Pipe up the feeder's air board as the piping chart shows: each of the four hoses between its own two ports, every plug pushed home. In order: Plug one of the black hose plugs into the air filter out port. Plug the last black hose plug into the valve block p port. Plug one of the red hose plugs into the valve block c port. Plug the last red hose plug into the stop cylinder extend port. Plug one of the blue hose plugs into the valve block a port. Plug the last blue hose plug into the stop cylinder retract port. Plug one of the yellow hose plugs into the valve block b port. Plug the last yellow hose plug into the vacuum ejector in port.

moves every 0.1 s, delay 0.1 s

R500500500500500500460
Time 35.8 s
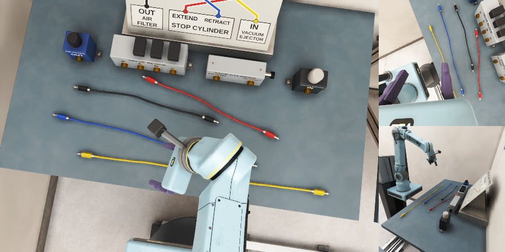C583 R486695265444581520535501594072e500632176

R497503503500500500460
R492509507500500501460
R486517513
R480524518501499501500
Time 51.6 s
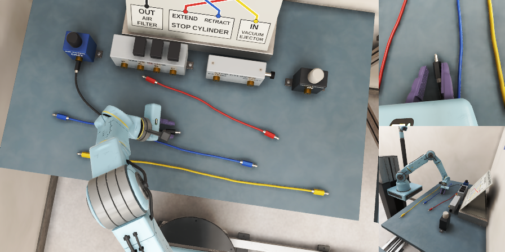C583 R485775282573568493490501400017e464674240

hold
hold
R500496499499499500500
R500489500499496500500
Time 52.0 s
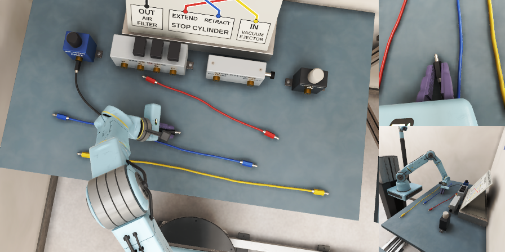C583 R485775282573568493491500400014e464673239

R498481503500492500500
R495476506501487500500
R492477509500484500500
R489481512500483500500e506486489
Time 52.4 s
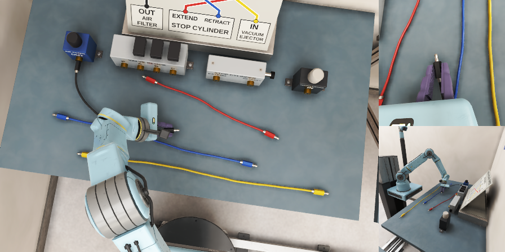C583 R484767283574568504506500400014e466666234

R486486515500482500500
R485490516501482500500
R483493516501481500500
R483494517500481500500
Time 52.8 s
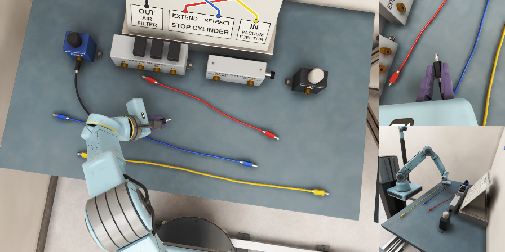C583 R478761290570567524532500405014e467663231

R483495518500482500500
R483497518500482501500
R482498518500481501500
R481499518500481500500
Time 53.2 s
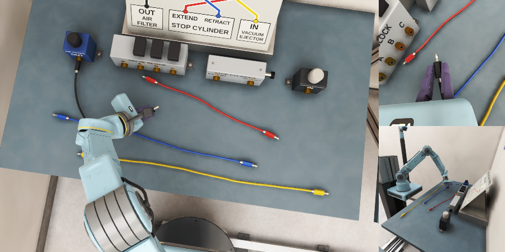C583 R470759298560568542557500418014e467662230

R480501518501481500500
R481503518501482501500e506502506
R482503518500482501500
R481504520500482500500
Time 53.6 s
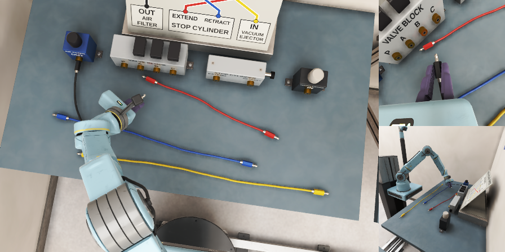C583 R462760306546568557578500437014e469663232

R481506519500482500500
R482507519500481501500
R484508519500482501500
R486509518500484501500
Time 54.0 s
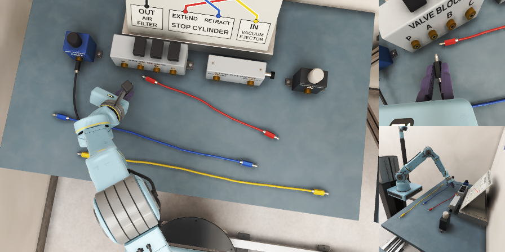C583 R454762314529568567592500461014e471666236

R489509517500486500500
R493508516501488500500
R496507513501491501500
R499506509500494501500
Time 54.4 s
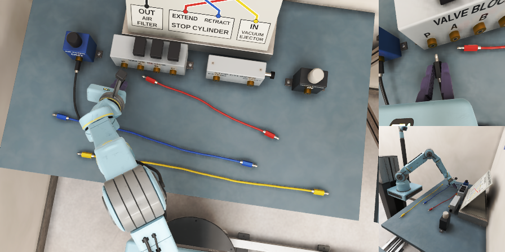C583 R450766322515568572598500480014e474670241

R500503506500497500500
hold
R499501501500499500500
R500501500
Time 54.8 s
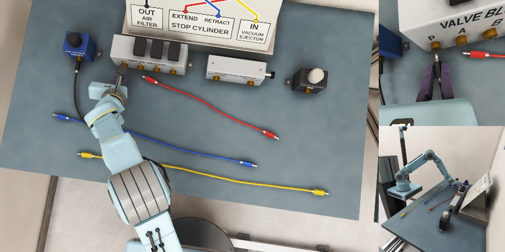C583 R449767324512568573599500484014e475671242

hold
hold
hold
hold
R501499503502501500500
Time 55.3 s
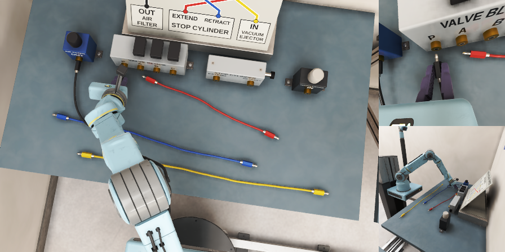C583 R450768324511568573599500485014e475671242

R502499507503501500500
R502500507502501500500
R502500505
R501499505
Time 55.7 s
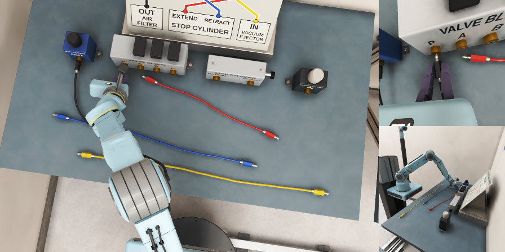C583 R450768326512566575599500483014e475673243

R501499505
R501499505
hold
R501498505
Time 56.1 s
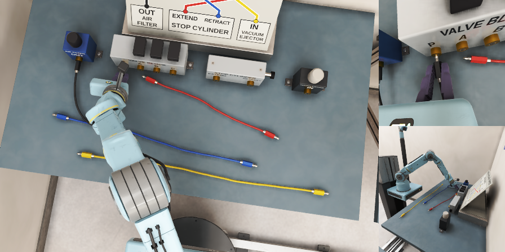C583 R450768327512566574599500483014e475673243

hold
hold
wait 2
R500498502501501500500
R500500501
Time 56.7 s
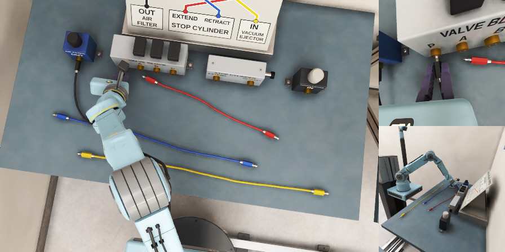C583 R451768327512566574599500483014e475673243

R500500504501501500500
R501500508
R502499513
R502500515
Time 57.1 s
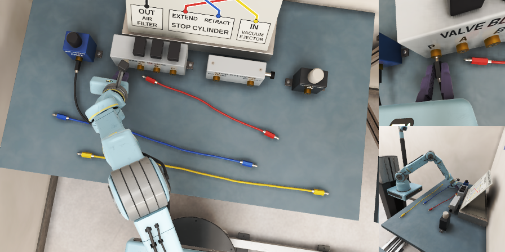C583 R451768329513566574598500482014e474674244

R502500515
R502500513
hold
R501500510
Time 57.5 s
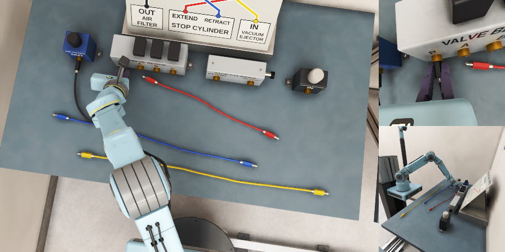C583 R451768330513567573598500482014e475675244

R501500505
R500500500
R500499498
hold
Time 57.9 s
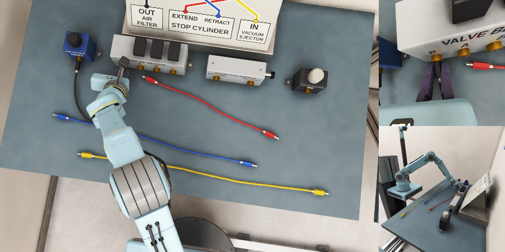C583 R451768330513566574598500482014e474675244

hold
R500499499500500500516
hold
hold
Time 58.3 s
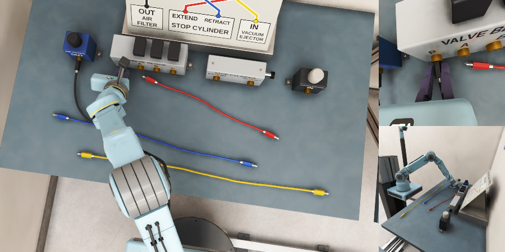C583 R451768330513566574598500482024e475674244

R499500499
R500499499
R501492497500498500500
R503484495501495500500
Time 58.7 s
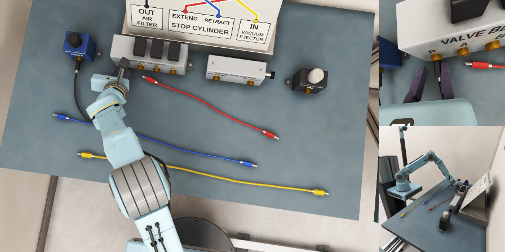C583 R451767329512566574599500483030e475673243

R509479493501490500500
R514479493501486500500e533480492
R518486494502483500500
R520494495502482500500
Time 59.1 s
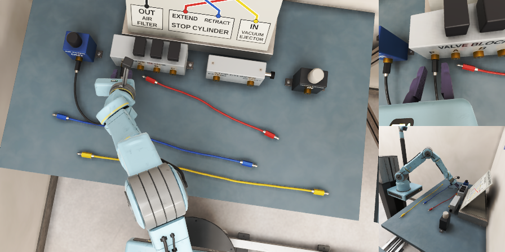C583 R456759326498564577600500502030e488665240

R521500495501481500500
R520500495501481501500
R521501495502481501500
R522502495502481501500
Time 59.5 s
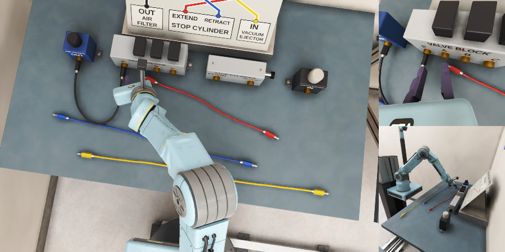C583 R465759324477563574595500530030e511666240

R522503495502481501500
R521504495502481501500
R519506496501482501500
R517508498501484501500
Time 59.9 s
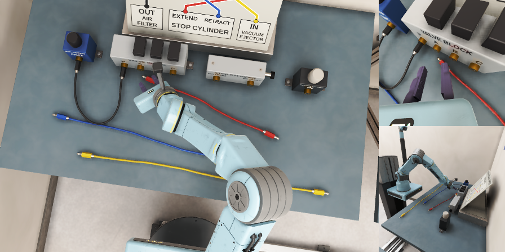C583 R474761321456561566583500555030e536675239

R511510500501487501500
R506512501501489501500
R502511502501492501500
R499509503500496501500
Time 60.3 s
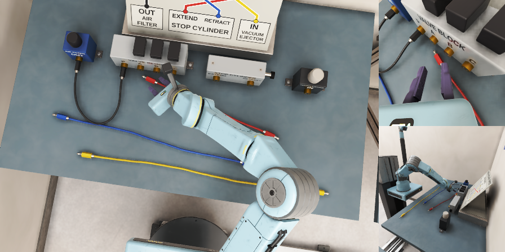C583 R477766321445560558573500568030e548686240

R499505502500498501500
R499503501
R500501500
hold
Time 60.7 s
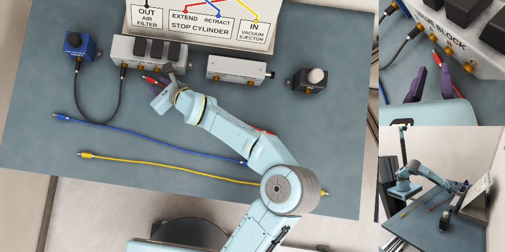C583 R477767322444559558572500570030e549689241

hold
hold
R499505502
R498510505
R496514507
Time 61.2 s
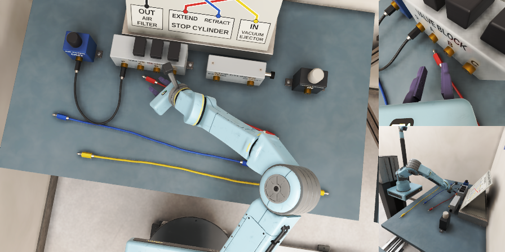C583 R477769322444559557572500570030e549691242

R495514507
R494512507
R494509507
R494506505
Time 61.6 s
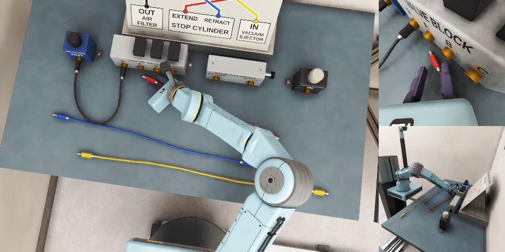C583 R474774326444560557572500570030e547696246

R494505504
R495503504
R497501503
hold
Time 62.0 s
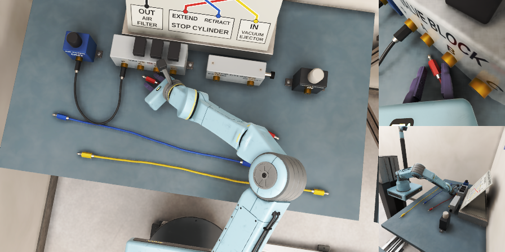C583 R472776327444560557572500570030e545697248

hold
R500501500
hold
R500500500
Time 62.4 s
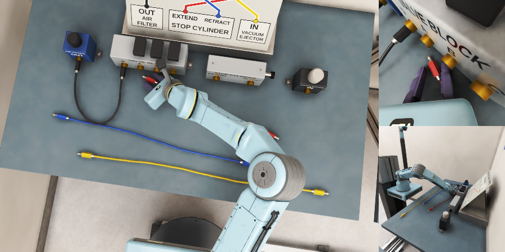C583 R472776328444560557572500570030e544697248

hold
hold
hold
R500500500500500500470
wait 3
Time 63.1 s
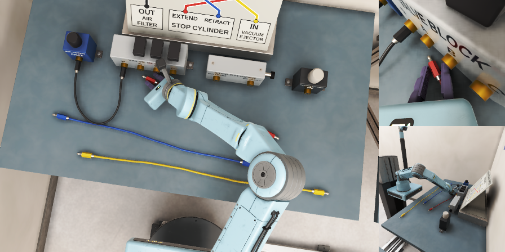C583 R472776328444559558572500570016e544697248

hold
hold
hold
hold
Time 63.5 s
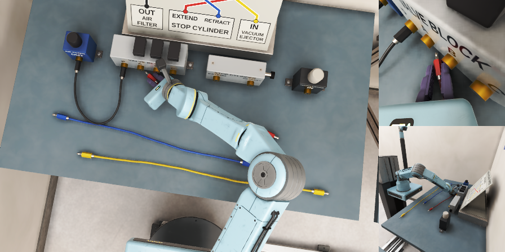C583 R472776327444559557572500570014e544697248

R500499496500501500500
R500496489500504500500
R500492484500508500500
R502488482500512499500
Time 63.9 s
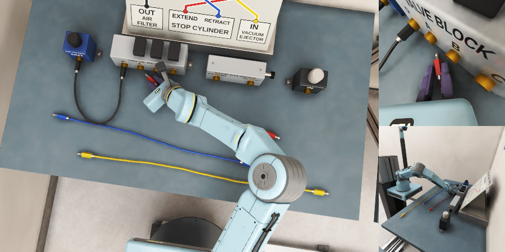C583 R472774324447559561576500565014e543692246

R505486484500515499500
R509485487500517500500e478465489
R511487491499519500500e476469490
R511490493499519500500e477475492
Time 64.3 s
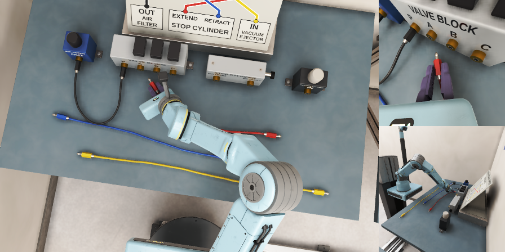C583 R475768318464560572590500544014e535678242

R512493494500519500500e478479494
R512495494500518499500
R512497494500518499500
R512498494500518500500
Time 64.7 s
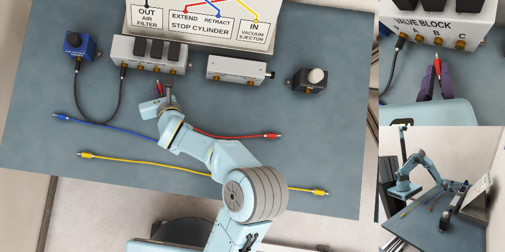C583 R481765315486560579598500518014e526670240

R512499495500517500500
R510501498500516500500
R508503501500514500500
R507505505500512499500
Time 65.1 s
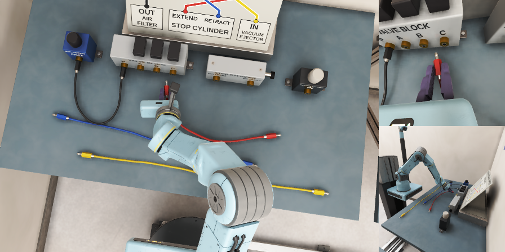C583 R485765314504559580600501494014e519668240

R505506507500509499500
R502506507500505500500
R501504505499503501500
R500502504
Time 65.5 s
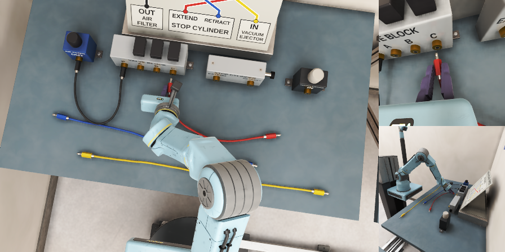C583 R487768317512560579599500485014e516671243

hold
hold
hold
hold
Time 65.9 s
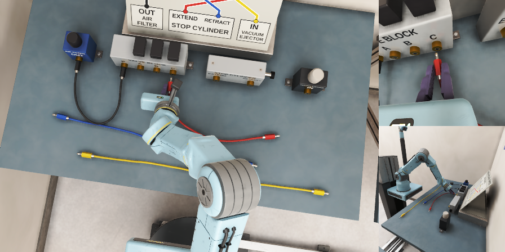C583 R487768317512560579599500484014e516671243

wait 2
R501500501501501500500
R502501502501502500500
R502501503500503500500
R501500504500503499500
R501499504
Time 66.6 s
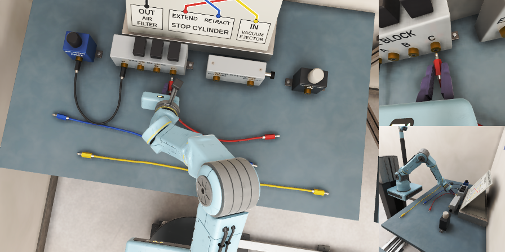C583 R487768318515559579598500481014e514671244

R500500504
R501500505
R501500507
R501500509
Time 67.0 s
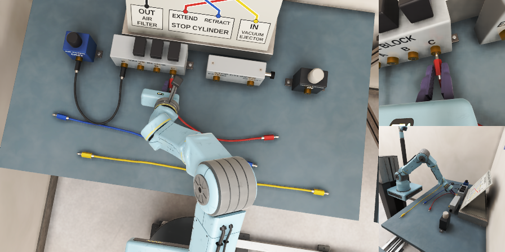C583 R488768320516559579598500481014e514672244

R502500511
R502500512
R502500513
R502500513
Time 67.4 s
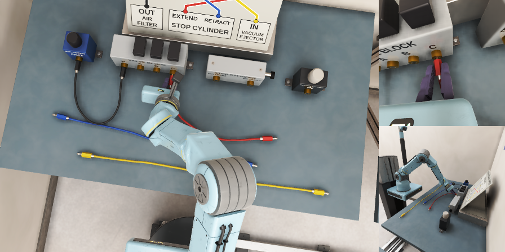C583 R488768322515560578598500481014e514673245

R502500511
hold
R502500509
R501500504
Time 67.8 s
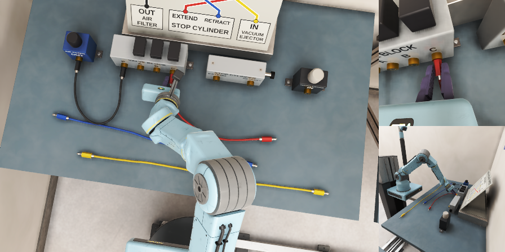C583 R488768323515561578598499481014e514673245

R500500499
R500500498
hold
hold
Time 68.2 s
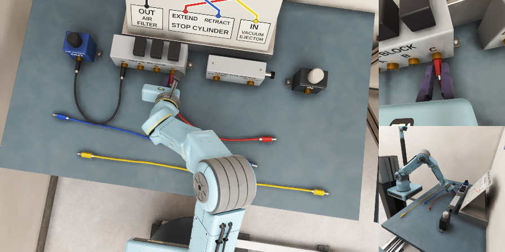C583 R488768323516559579598500481014e514673245

R500500498500500501516
hold
hold
hold
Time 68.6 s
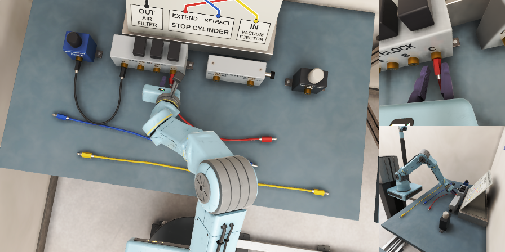C583 R488768323515559579598500481030e515673245

hold
hold
R501496498500502500500
R503489495500505500500
R507483490500509499500
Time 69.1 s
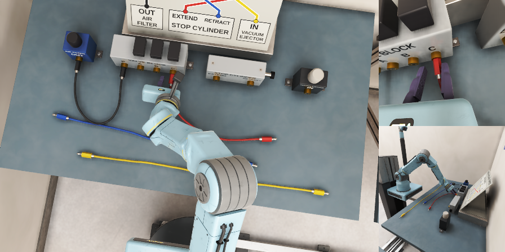C583 R488767322517559579598500479030e513671243

R514481486500513499500
R520484483499516500500
R525489480499518500500
R528495478500518500500
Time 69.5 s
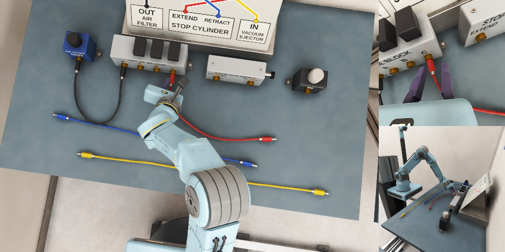C583 R495759315533560573591500459030e509663237

R529499478500518500500e499493493
R531500477499519500500e500494495
R531501477499519500500e499495496
R532501477499519500500
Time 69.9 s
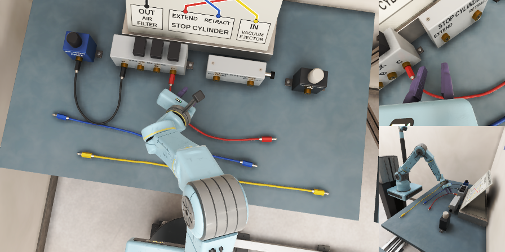C583 R508759305551560561577500436030e508660235

R532502477499519500500
R532502476500519500500
R532502476500519500500
R533502476499519500500e506499498
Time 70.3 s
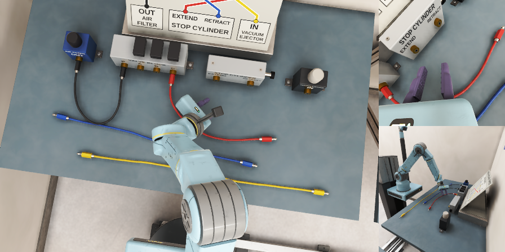C583 R522759295566560545556500417030e508658233

R533503476499519500500e508500498
R533504476500519500500e508501499
R531504477500519500500e508502500
R529506479499518500500e503502503
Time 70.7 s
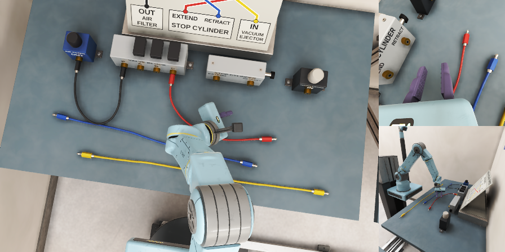C583 R536760284576561524530500405030e512659232

R526509482500516501500e496503505
R522510486500514501500e492505507
R517511490499512500500e493508509
R511510494500509500500e495509509
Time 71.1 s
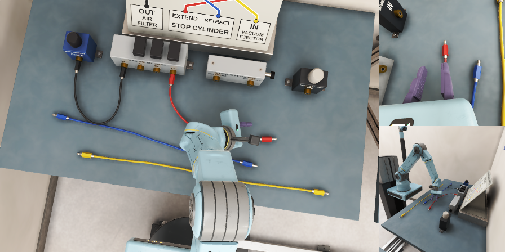C583 R547764276579562506507500400030e510661235

R507508497500506500500e496507507
R504505498500503500500
R501504499
R501502500500501500500
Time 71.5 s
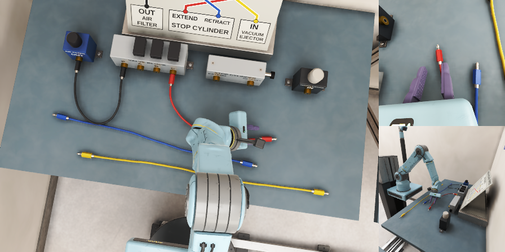C583 R549767275579562500499500400030e509663237

R500500500
hold
hold
hold
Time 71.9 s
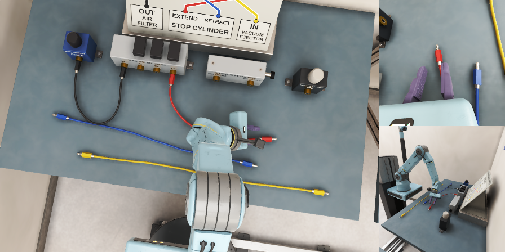C583 R549768275579562499498500400030e509663238

R507503500
R513506500500499500500
R516509499e504506505
R515510499e501507506
